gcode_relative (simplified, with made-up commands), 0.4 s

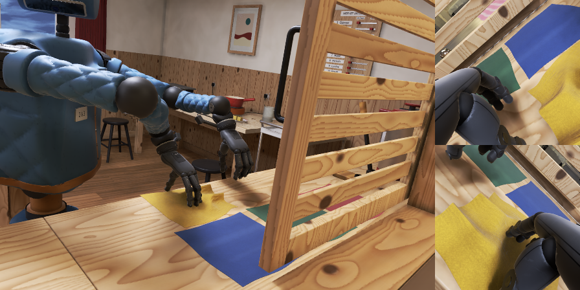R 473 -76 14, 2 -1 -100, 84 -55 3, 96, tips 17 -17 120, 29 106 123, 6 112 124, -18 107 121. L 613 -4 83, 0 0 -100, -71 71 0, 53, tips 17 -12 124, 27 -82 125, 6 -82 125, -16 -83 121. Camera 575 -1047 439, -1 97 -25, 99 5 12

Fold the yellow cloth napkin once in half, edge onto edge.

T1 G91 G1 X-0.2 Y-0.2 Z1.9
T1 M100 (thumb) 0.1 2.4 -0.1
T1 M100 (middle) 0.0 -3.2 0.2
T2 G91 G1 X0.0 Y0.0 Z0.0 A0.0 B0.0 C0.0 S53.8
